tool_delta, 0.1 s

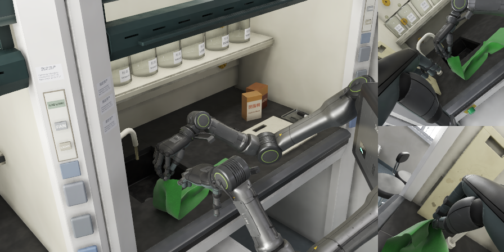R -132 937 1353, -31 91 -27, -67 -41 -62, 0, tips 18 45 150, 24 60 149, 4 59 150, -15 58 145, -33 60 130. L 6 838 1094, -14 97 21, 50 25 -83, 114, tips 18 13 147, 25 -124 148, 5 -125 149, -15 -125 145, -33 -123 122. Camera 1117, -2 47 88, 100 5 0

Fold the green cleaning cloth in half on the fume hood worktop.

R497476434508501498500t501520494i500494497m501496498l500501499 L500500500500500500500i500500500
